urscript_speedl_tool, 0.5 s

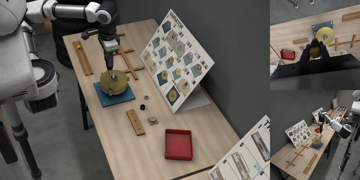R -85 885 1021, 0 100 0, -38 0 93, 31. Base. Camera 1982, 2 72 70, 100 -3 0

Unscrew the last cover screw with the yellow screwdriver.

speedl(in_tool([-0.006, 0.005, -0.001, 0.00, 0.00, 2.19]), a=5)
rq_move(254)
set_base([0.000, 0.000, 0.000])
